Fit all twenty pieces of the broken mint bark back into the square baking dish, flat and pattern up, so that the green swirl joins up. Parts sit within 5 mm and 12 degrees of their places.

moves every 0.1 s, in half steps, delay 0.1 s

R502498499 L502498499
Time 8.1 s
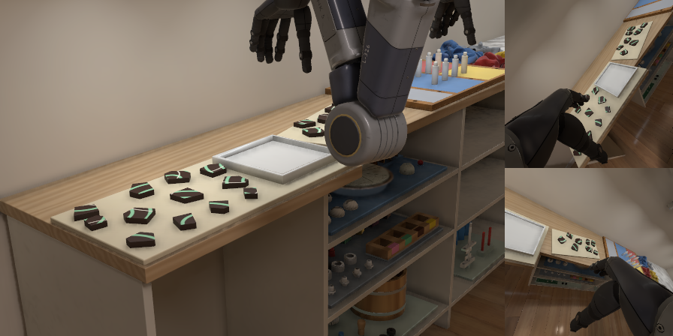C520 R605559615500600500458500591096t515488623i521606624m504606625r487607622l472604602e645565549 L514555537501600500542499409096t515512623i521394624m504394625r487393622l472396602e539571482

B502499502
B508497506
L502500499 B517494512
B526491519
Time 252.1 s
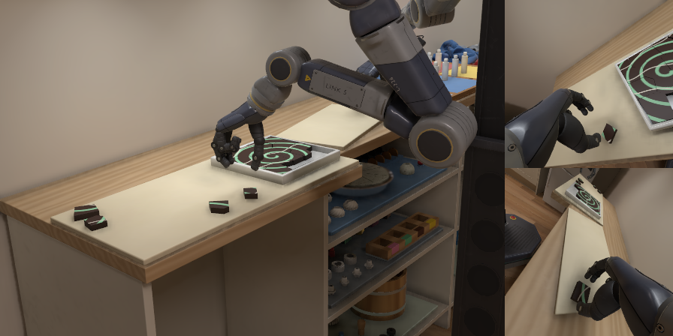C520 R583622726498600500418498443048t515516625i523578626m506578625r490540566l479539559e608550673 L489611568499600501591501458045t515483624i524424625m506424625r490460566l479461559e576584517

L480502467500466500500
L480506467500468500500e493504504
L481506469500468500500e485508497
L481506469500468500500e486508502
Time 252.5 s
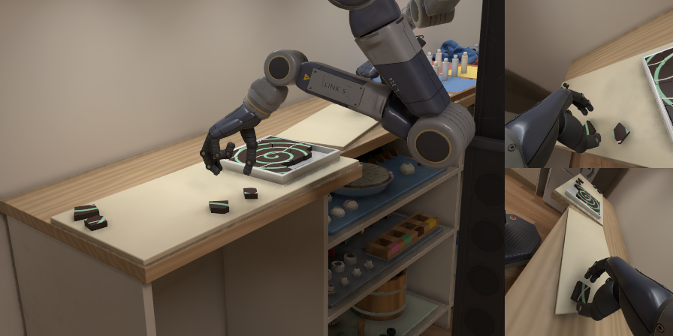C520 R583622726498600500418498443048t515516625i523578626m506578625r490540566l479539559e608550673 L485612562499600501599501483045t515483624i524424625m506424625r490460566l479461559e575585517

L480506467500466500500
L480510467500466500500
L481518469500468500500
L484528472500472500500
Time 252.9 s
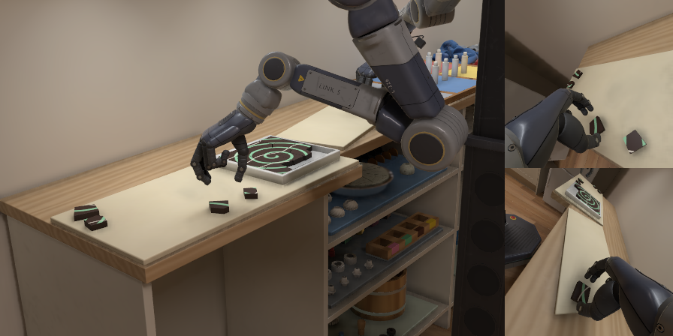C520 R583622726498600500418498443048t515516625i523578626m506578625r490540566l479539559e608550673 L480615555499600501600501509045t515483624i524424625m506424625r490460566l479461559e573586519

L489530481500482500500
L494528490500492500500
L498520494e499500493
L502512496
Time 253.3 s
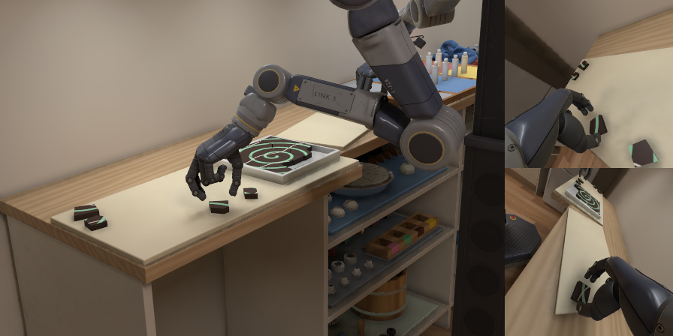C520 R583622726498600500418498443048t515516625i523578626m506578625r490540566l479539559e608550673 L478621553499600501598501517045t515483624i524424625m506424625r490460566l479461559e573586519

L502506499
hold
hold
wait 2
L500504497
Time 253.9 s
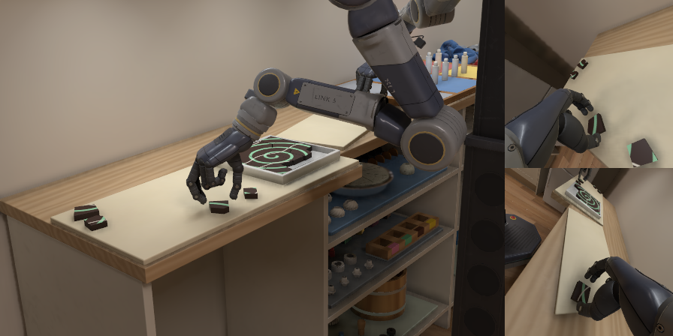C520 R583622726498600500418498443048t515516625i523578626m506578625r490540566l479539559e608550673 L479622553499600501598501517045t515483624i524424625m506424625r490460566l479461559e573586519

L500508497
L502512499
L502516499
L500514497
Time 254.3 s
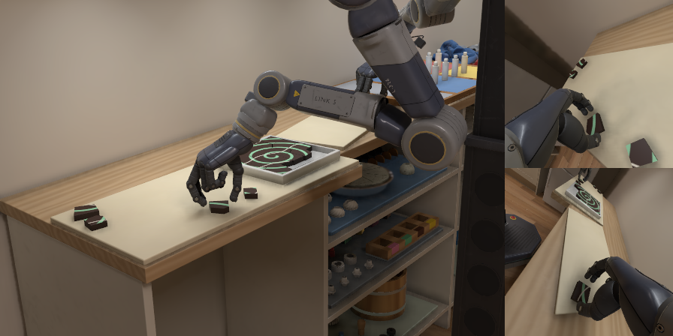C520 R583622726498600500418498443048t515516625i523578626m506578625r490540566l479539559e608550673 L479624553499600501598501517045t515483624i524424625m506424625r490460566l479461559e574586519

L500510497
hold
hold
Lt500496500i500504500m500504500
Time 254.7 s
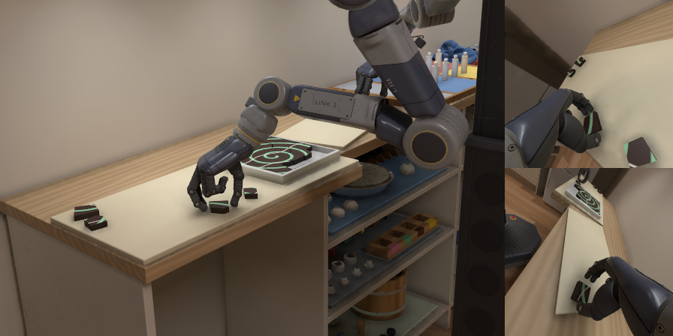C520 R583622726498600500418498443048t515516625i523578626m506578625r490540566l479539559e608550673 L479626553499600501599501517045t515483624i524424625m506424625r490460566l479461559e574585519

Lt500495500i500505500m500505500
Li500505500m500505500
Lt500496500i500505500m500505500
Lt500496500i500505500m500505500
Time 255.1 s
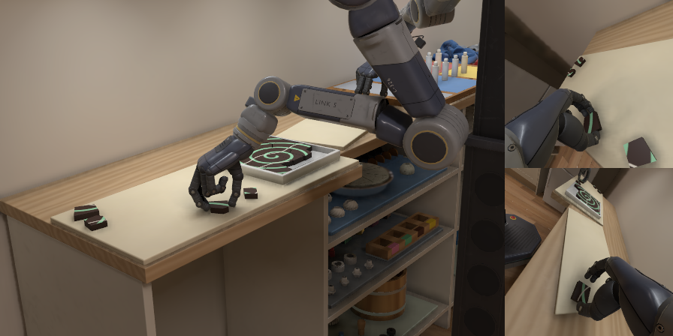C520 R583622726498600500418498443048t515516625i523578626m506578625r490540566l479539559e608550673 L479626553499600501599501517034t515479624i524430625m506430626r490460566l479461559e574585519

Lt500501500i499500500m500502500
Lt500496499i499501499m500501499r500500499
Lt500491498i499503499m500503498r500500497l501499498
hold
Li500504500m500504499r500500497l501500497
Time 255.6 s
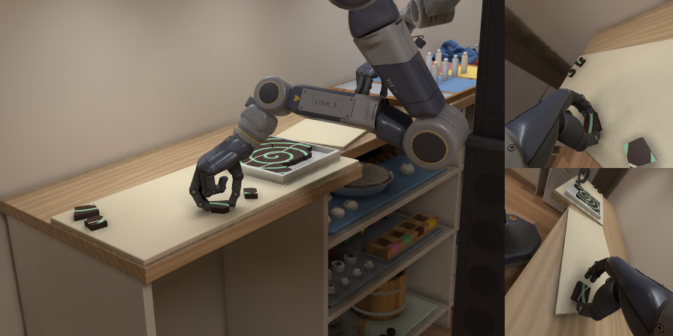C520 R583622726498600500418498443048t515516625i523578626m506578625r490540566l479539559e608550673 L479626553499600501599501517033t515478624i523430625m506430625r490460564l479461558e574585519

Lr500500497l500500497
hold
Lt501492499i500504499r500500497l500500498
Lr500500497l500499498
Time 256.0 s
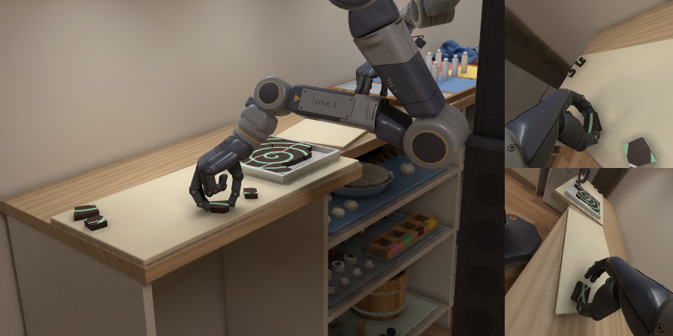C520 R583622726498600500418498443048t515516625i523578626m506578625r490540566l479539559e608550673 L479626553499600501599501517033t515478624i524430626m507430625r490460561l479461555e574585519

hold
Lr500499497l500499498
hold
hold
L499492498i499504499r499499499l500499499
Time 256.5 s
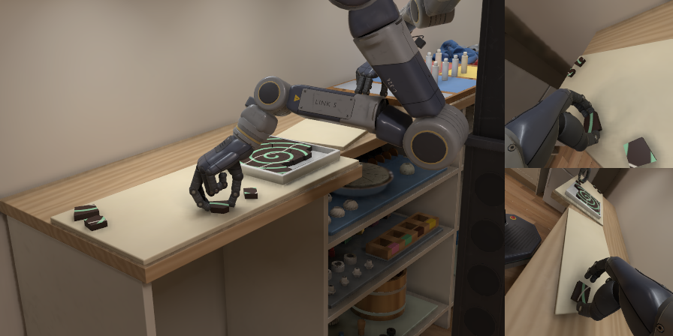C520 R583622726498600500418498443048t515516625i523578626m506578625r490540566l479539559e608550673 L479626553499600501599501517033t515478624i524430625m507430625r490459557l479459552e574585519

L500484500
L504468502
L511456509500504500500r500498499
L522456526500510500500
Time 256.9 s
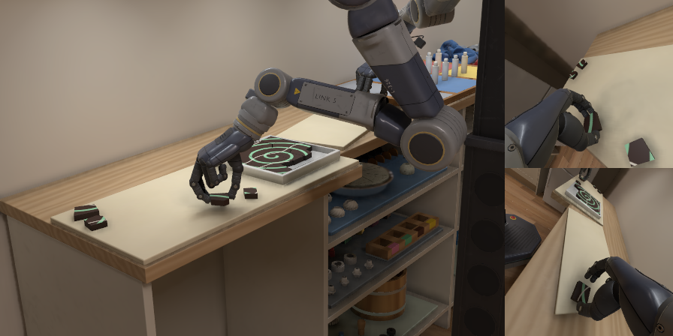C520 R583622726498600500418498443048t515516625i523578626m506578625r490540566l479539559e608550673 L480619555498600501599501516033t515478624i523430625m507431625r490458556l478458551e573586518

L533462542500514500500
L542472556500516500500
L547482565500518500500
L550486568500520500500
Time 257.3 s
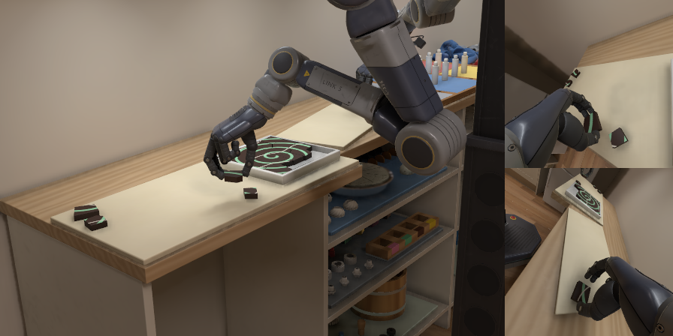C520 R583622726498600500418498443048t515516625i523578626m506578625r490540566l479539559e608550673 L489613567498600501600502504033t515478624i523430625m507431625r490457556l478458551e570587515

L550488568499522498500
L551492569499522498500
L552496574502522499500
L554494575502522499500
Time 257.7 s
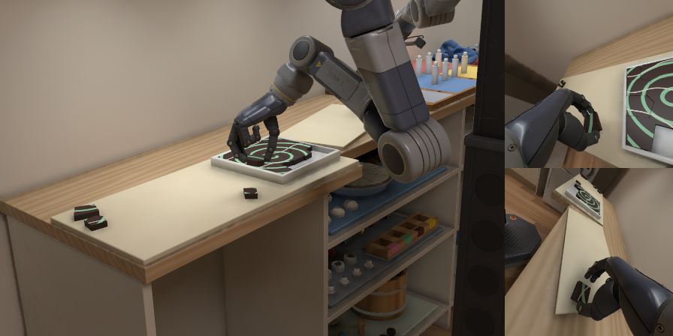C520 R583622726498600500418498443048t515516625i523578626m506578625r490540566l479539559e608550673 L500611583498600501599502487033t515478624i523430625m507431625r490457556l478458551e561590514

L555494574502522499500
L557496573502524499500
L557498570502524499500
L557500570500522500500
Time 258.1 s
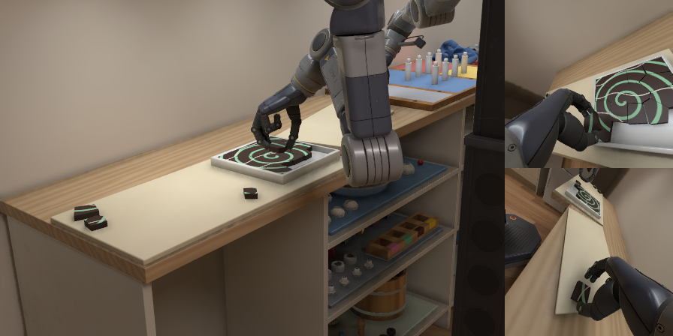C520 R583622726498600500418498443048t515516625i523578626m506578625r490540566l479539559e608550673 L513610600498600501595502470033t515478624i523430625m507431625r490457556l478458551e540594520

L555502571499522498500
L552502571500522497500
L551504569502520499500
L550510565502520499500
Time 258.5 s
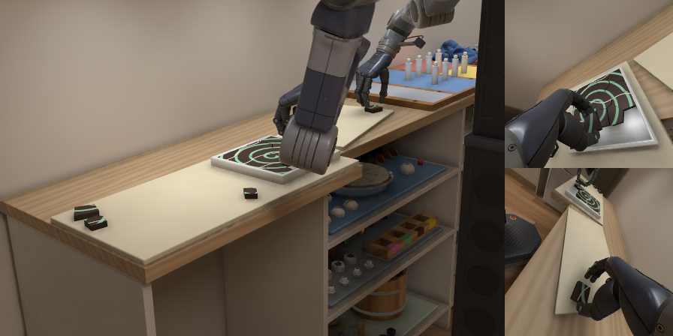C520 R583622726498600500418499443048t515516625i523578626m506578625r490540566l479539559e608550672 L525611616498600501589502455033t515478624i523430625m507431625r490457556l478458551e519591537

L548516559500518497500e477480559
L535526544500514497500e488486539
L522534529502510499500e499496514
L510530512e503502500
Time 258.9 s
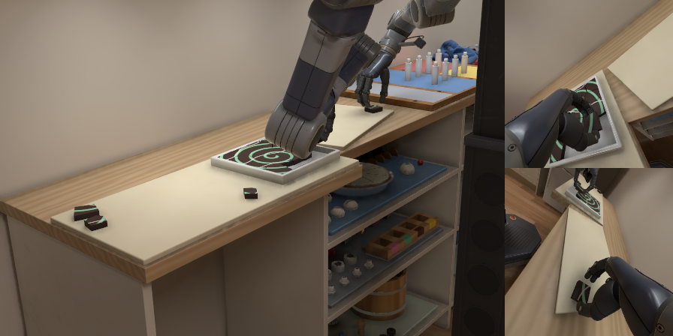C520 R583622727498600500418498443048t515516625i523578626m506578625r490540566l479539559e608550672 L533617626499600500584501446033t515478624i523430625m507431625r490457556l478458551e517588546

L503520500e500502494
L500510497
L500502497502500499500
hold
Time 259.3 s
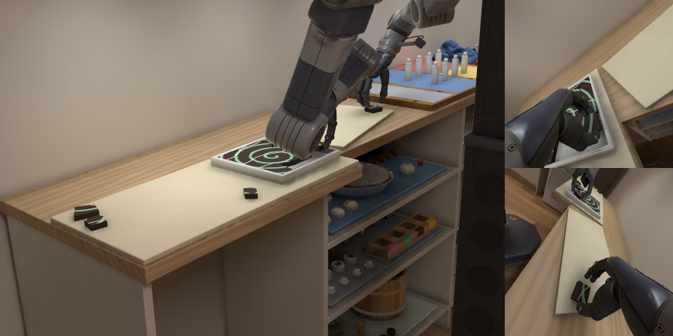C520 R583622726498600500418498443048t515516625i523578626m506578625r490540566l479539559e608550672 L533620627499600501584501445033t515478624i523430625m507431625r490457556l478458551e517588546

hold
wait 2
L500500497500502500500
L500502497500504500500
L500502497500504500500
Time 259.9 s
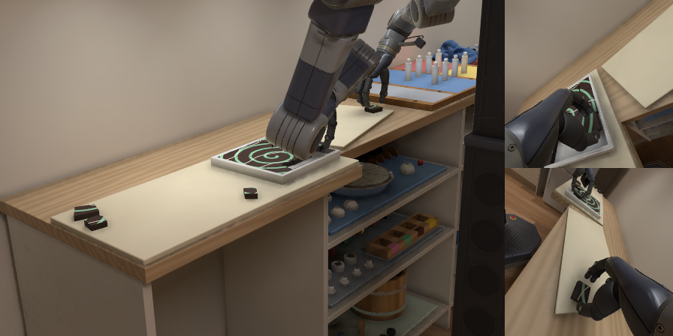C520 R583622726498600500418498443048t515516625i523578626m506578625r490540566l479539559e608550673 L533620627500600501583501444033t515478624i523430625m507431625r490457556l478458551e517588545

L500504497
L500504497500502500500
L500504497
L499502498
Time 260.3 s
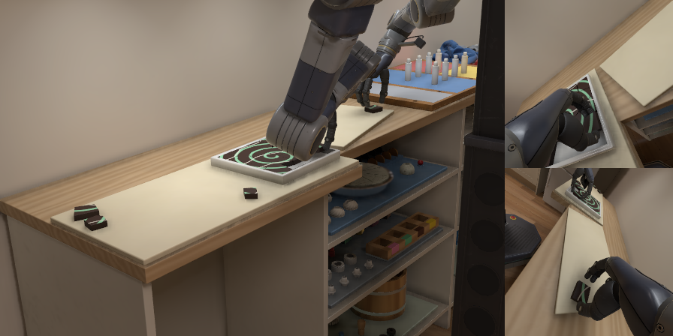C520 R583622726498600500418498443048t515516625i523578626m506578625r490540566l479539559e608550673 L533621627499600501582501443033t515478624i523430625m507431625r490457556l478458551e517588544

hold
L497500500
L494498500
L494498500
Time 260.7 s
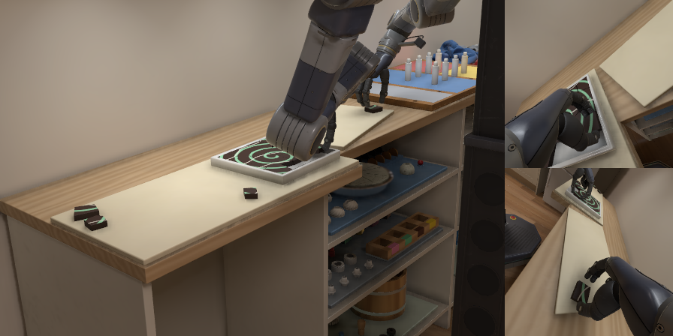C520 R583622726498600500418498443048t515516625i523578626m506578625r490540566l479539559e608550673 L532621627499600501582501443033t515478624i523430625m507431625r490457556l478458551e517588544

hold
L499498498
L499498498
hold
hold
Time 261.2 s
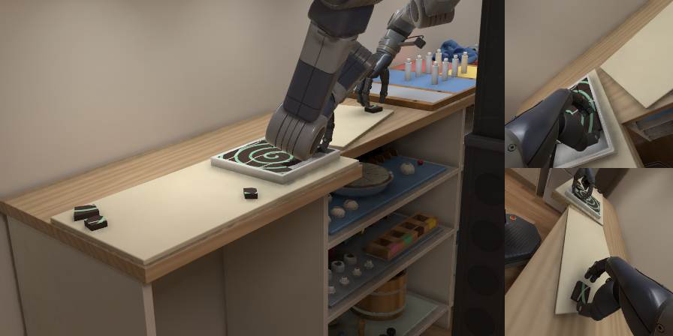C520 R583622726498600500418498443048t515516625i523578626m506578625r490540566l479539559e608550673 L532621628499600501582501443033t515478624i523430625m507431625r490457556l478458551e517588545

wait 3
Lt501496500i500502500m500502500
Lt500501500i500501500m500501500
Lt500501500i500498500m500498500
Lt500502500i500497500m500497500
Lt500503500i500496500m500495500
Li500496500m500495500
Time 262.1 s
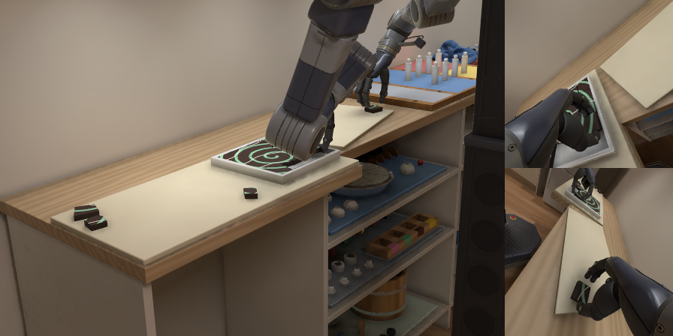C520 R583622726498600500418498443048t515516625i523578626m506578625r490540566l479539559e608550673 L532621628499600501582501443037t515480624i524428625m507428625r490457556l478458551e517588545

Li500497500r500501502l500502504
Lr500502506l500501503
Li500499500r500502504l501503504
Lr500502506l501501504
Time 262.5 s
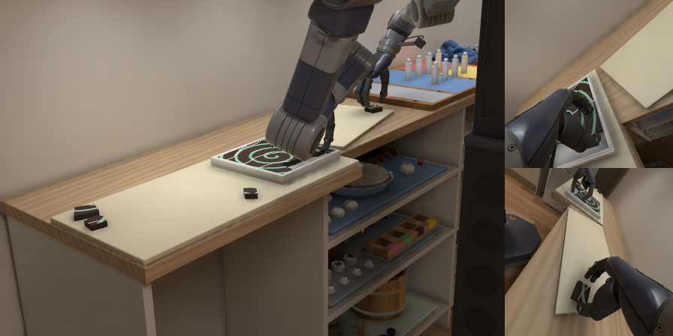C520 R583622726498600500418498443048t515516625i523578626m506578625r490540566l479539559e608550673 L532621628499600501582501443044t515483624i524424625m507424625r490458560l478460554e517588545

Lr500501505l501501504
hold
Lr500500502
Lr500500501l500500501
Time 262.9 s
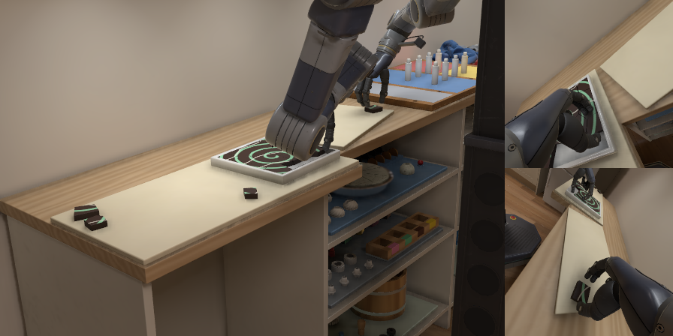C520 R583622726498600500418498443048t515516625i523578626m506578625r490540566l479539559e608550673 L532621628499600501582501443044t515483624i524424625m507424625r490460566l479461559e517588545

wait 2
L500490497
L498480494
L491470484501494502500
L483464470501490502500t500499500
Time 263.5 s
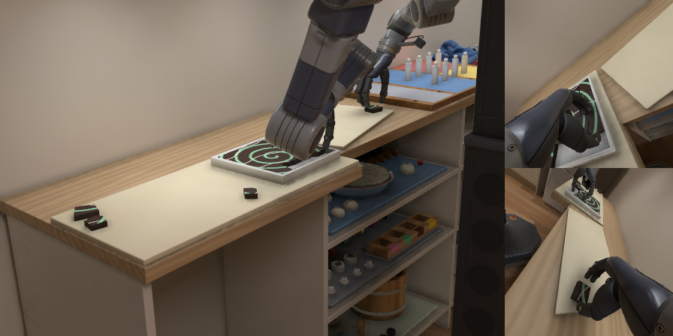C520 R583622726498600500418498443048t515516625i523578626m506578625r490540566l479539559e608550673 L531618627499600501582501443044t515483624i524424625m507424625r490460566l479461559e517588545

L473470452500484500500
L462480437500480500500t500498500i500501500m500501500
L459486430500478500500t500499500e525518442
L456490427500476500500i501500500e538516439
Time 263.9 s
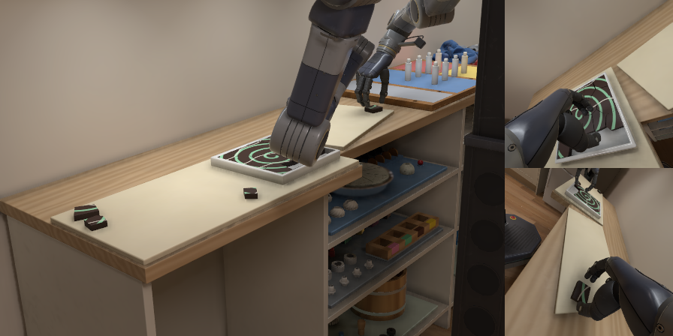C520 R583622726498600500418498443048t515516625i523578626m506578625r490540566l479539559e608551672 L524613616499600502589502455042t515482625i524424625m507424625r490460566l479461559e521591534

L455492425500474500500t500495499i500502499m500503499l500500499
L456494424500474500500t500498500i500502500m500502500l500499500
L457496421500474503500t500496500m500502500
L457496421500474503500t499500500i500502500l500500501
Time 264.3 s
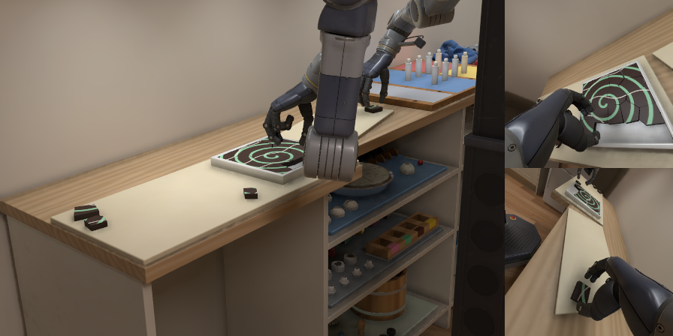C520 R583622726498600500418498443048t515516625i523578626m506578625r490540566l479539559e608550673 L514611601499600502596501473037t516479624i524426625m507427625r490460566l478461559e543594520

L455500423500474503500t500497500i500501500m500502500
L451504424500474503500t499500500i500502500
L451506426498474501500t500496499l501500499
L453508430500474500500t500501500l501500500
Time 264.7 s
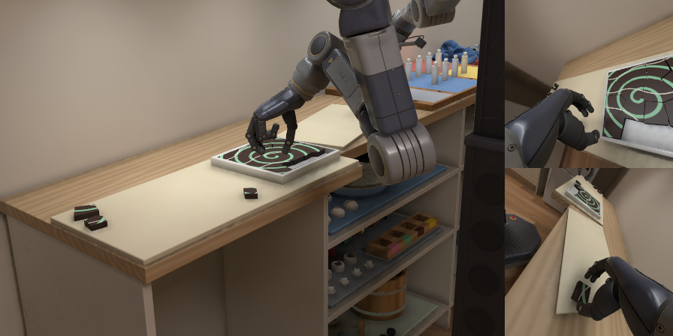C520 R583622726498600500418498443048t515516625i523578626m506578625r490540566l479539559e608550673 L504611584498600502600502493034t515477624i524428625m507429625r490460566l478461560e563589514

L460516434501476502500t500501500
L467524439500480503500
L477534457498486501500
L486540475500492500500
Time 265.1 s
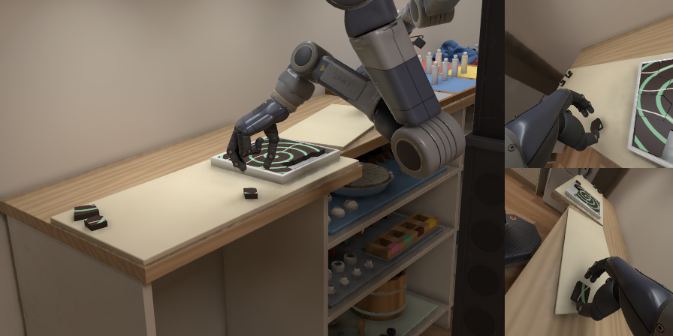C520 R583622726498600500418498443048t515516625i523578626m506578625r490540566l479539559e608550673 L495615571498600501600502509034t515477624i524429625m507429625r490460566l479461560e572586513

L492534488
L498522494
L499510496
L500502497
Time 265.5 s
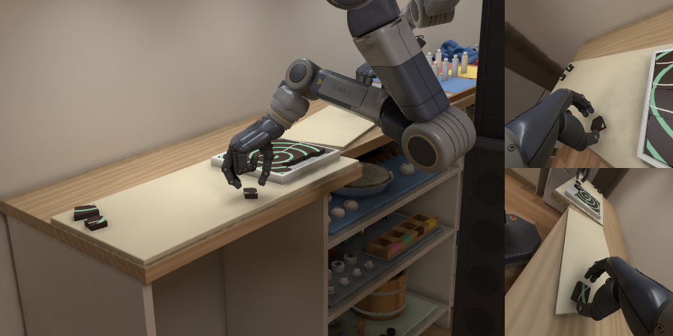C520 R583622726498600500418498443048t515516625i523578626m506578625r490540566l479539559e608550673 L494622569498600501599502511034t515477624i524429625m507429625r490460566l479461560e574585513

hold
L500500497500498500500
L500500497
hold
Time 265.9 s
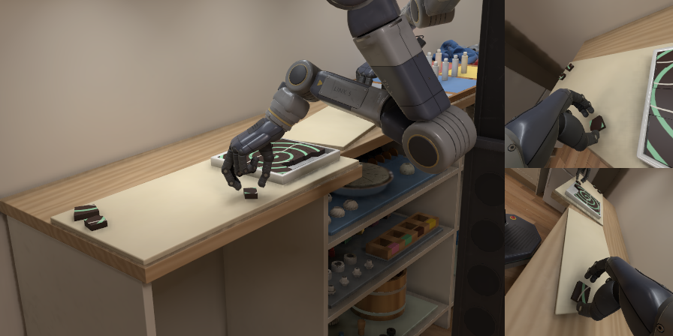C520 R583622726498600500418498443048t515516625i523578626m506578625r490540566l479539559e608550673 L494622569498600501599502512034t515477624i524429625m507429625r490460566l479461560e573585513

hold
L500504497
L500508497500498500500
L502512499
L499514498500498500500
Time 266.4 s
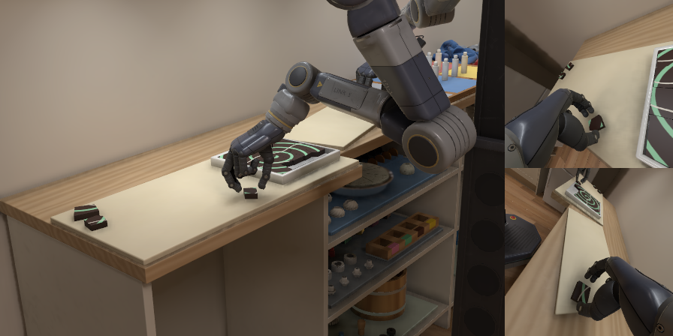C520 R583622726498600500418498443048t515516625i523578626m506578625r490540566l479539559e608550673 L494624569498600501599502513034t515477624i524429625m507429625r490460566l479461560e573585513

L500514497
L500510497
L500506497
hold
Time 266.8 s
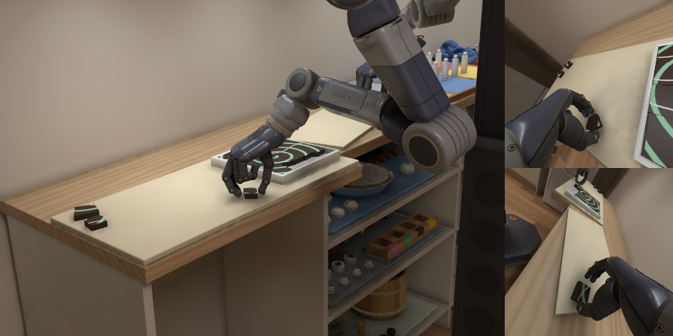C520 R583622726498600500418498443048t515516625i523578626m506578625r490540566l479539559e608550673 L494626569498600501599502514034t515477624i524429625m507429625r490460566l479461560e574585513

hold
Lt500497500i500504500m500504500
Lt500496500m500505500
Li500504500m500505500
Lt500496500i500504500m500505500
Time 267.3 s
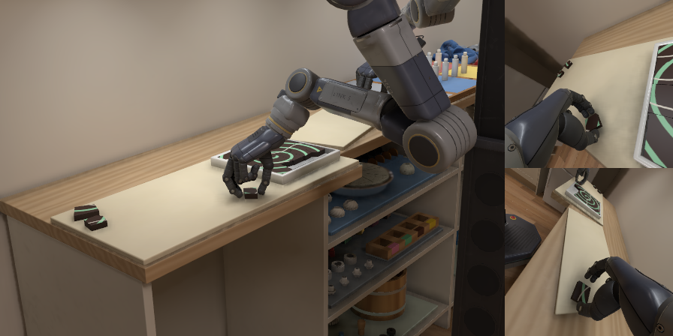C520 R583622726498600500418498443048t515516625i523578626m506578625r490540566l479539559e608550673 L494626569498600501599502514027t515475624i524432625m507433625r490460566l479461560e574585513

Li500504500m500505500
Lt500501500i500505500m500501500
Lt500499500i500501500m500501500
Lt500493499i500501500m500503499r500500499l500500499
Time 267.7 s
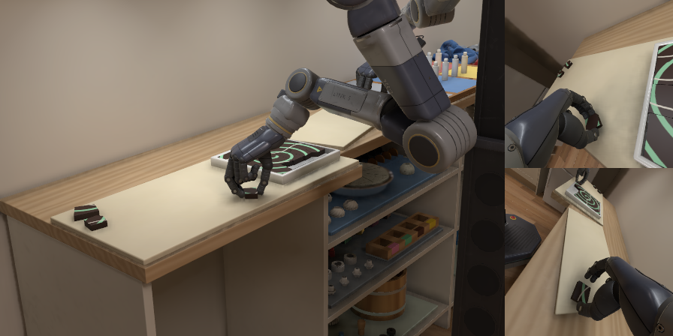C520 R583622726498600500418498443048t515516625i523578626m506578625r490540566l479539559e608550673 L494626569498600501599502514024t515475624i524436626m507435626r490460566l479461560e574585513

Lt501489498i499502499m499505498r500500497l500500497
hold
Lt501490498i499505499m500506498r500500497l501500497
Lr500500497l501499497
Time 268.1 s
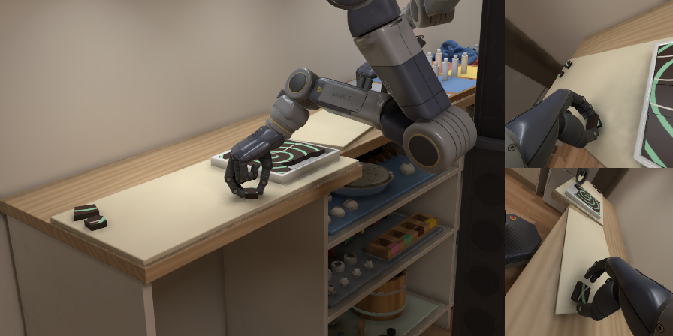C520 R583622726498600500418498443048t515516625i523578626m506578625r490540566l479539559e608550673 L494626569498600501599502514022t515473624i523435625m506436625r490460563l479461557e574585513

hold
Lt500491498r500500497l500500498
Lr500499497l500500498
L500498497
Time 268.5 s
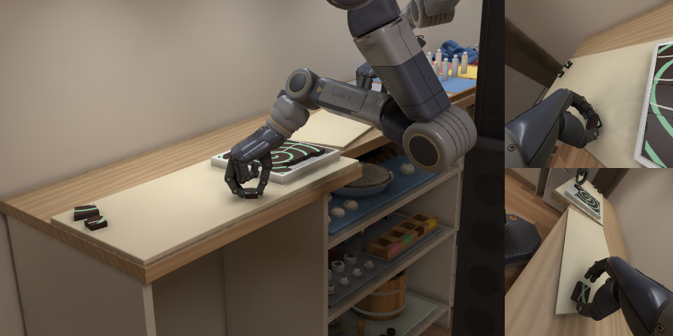C520 R583622726498600500418498443048t515516625i523578626m506578625r490540566l479539559e608550673 L494626569498600501599502514022t515473624i523436626m507436626r490460559l479460554e574585513

L500492497
L502482499r500499498l500499498
L503466503500502500500
L508454509500506500500
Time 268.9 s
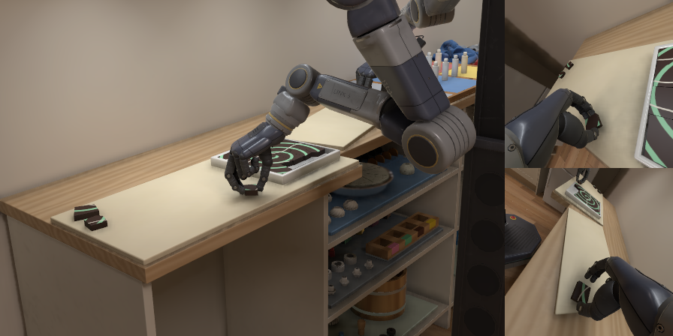C520 R583622726498600500418498443048t515516625i523578626m506578625r490540566l479539559e608550673 L494622570498600501599502513022t515473624i523436626m507436626r490458557l479459551e573585513

L521454524500512500500r499499499l500499499
L534462540500518500500
L543474550500524500500
L548482556500528500500
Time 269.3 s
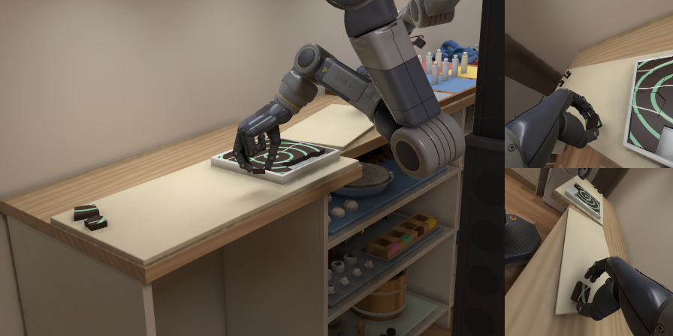C520 R583622726498600500418498443048t515516625i523578626m506578625r490540566l479539559e608550673 L501613578497600501600503500022t515473624i523436626m507436626r490458556l478458551e567588513

L550486562500530500500
L552490564502532499500e458516512
L554494564502532499500e452516517
L556494563502530499500e433520523
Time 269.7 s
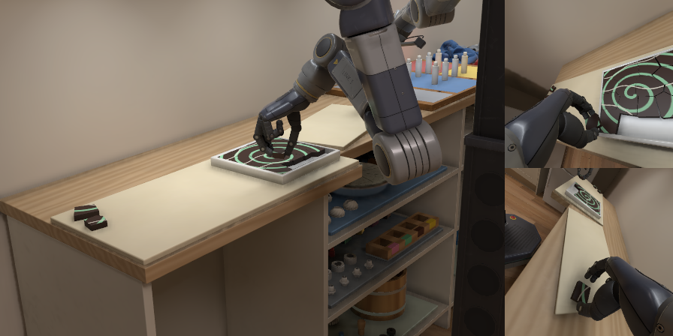C520 R583622726498600500418498443048t515516625i523578626m506578625r490540566l479539559e608550673 L513611593498600501597503476022t515473624i523436626m507436626r490458556l478458551e558591515

L553494560502528499500e408520531
L548496554500526497500e369514543
L547500555499526498500e347500561
L550502562500528500500e367488579
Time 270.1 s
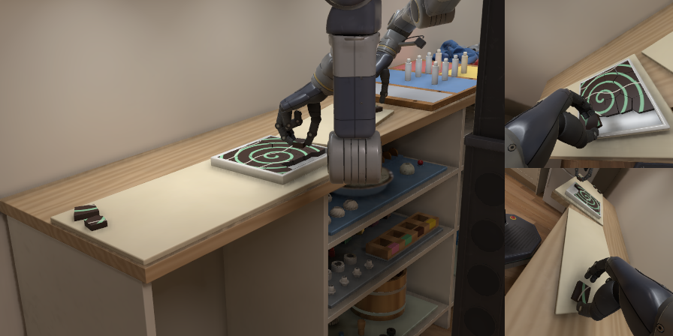C520 R583622726498600500418499443048t515516625i523578626m506578625r490540566l479539559e608550673 L524611606498600501590502457022t515473624i523436626m507436626r490458556l478458551e531594524

L552504564502530499500e413482579
L553510560500528497500e451482566
L544520549500524497500e477486544
L531534534502518499500
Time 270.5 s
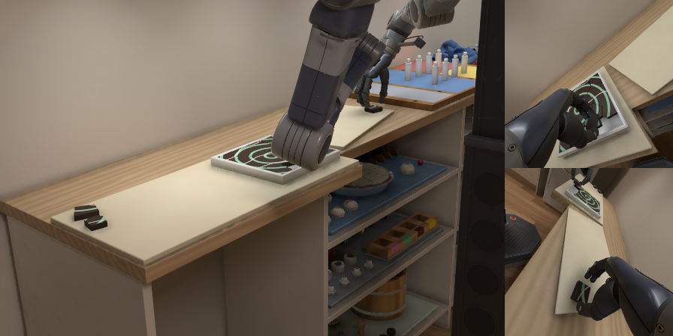C520 R583622727498600500418498443048t515516625i523578626m506578625r490540566l479539559e608550673 L535614619498600501579502439022t515473624i523436626m507436626r490458556l478458551e518590539

L518538519503510497500
L507530505
L499516498
hold
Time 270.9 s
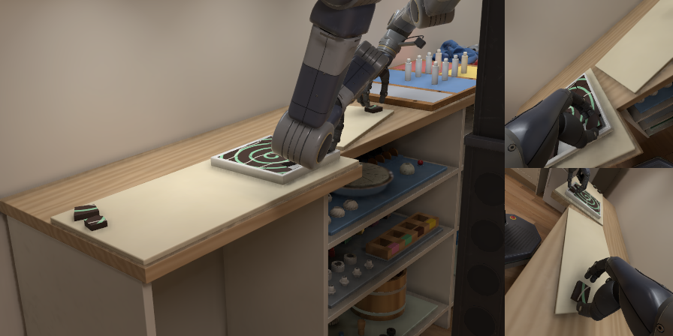C520 R583622726498600500418498443048t515516625i523578626m506578625r490540566l479539559e608550673 L537620622499600502576502435022t515473624i523436626m507436626r490458556l478458551e519591537

hold
hold
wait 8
L502500499
hold
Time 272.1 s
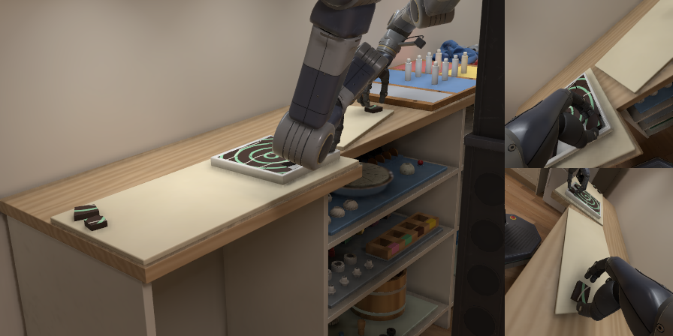C520 R583622726498600500418498443048t515516625i523578626m506578625r490540566l479539559e608550673 L537620622499600502576502435022t515473624i523436626m507436626r490458556l478458551e520591537

hold
L500500497
hold
Lm499504499r500499500
L502500499
hold
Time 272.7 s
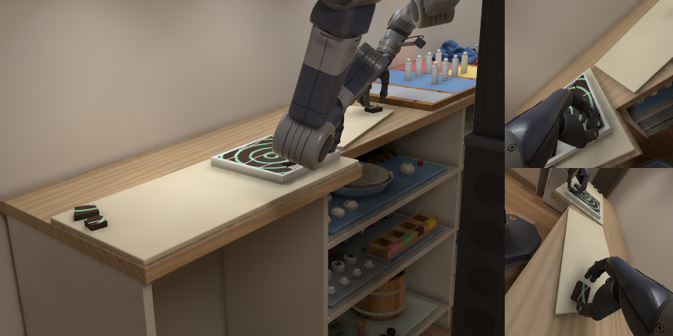C520 R583622726498600500418498443048t515516625i523578626m506578625r490540566l479539559e608550673 L538621622499600502576502435022t515473624i523436626m506436626r490457556l478458551e519591538

hold
L502500499
hold
hold
hold
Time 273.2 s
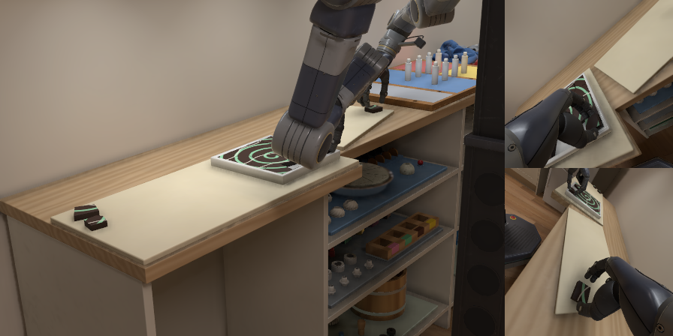C520 R583622726498600500418498443048t515516625i523578626m506578625r490540566l479539559e608550673 L538621622499600502576502435022t514473624i523436626m506436626r490457556l478458551e519590538

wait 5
L502498496
hold
hold
hold
Lt501493499i500503499m500504499
Lt500498500i500501500m500501500
Lt500501500i500499500m500499500
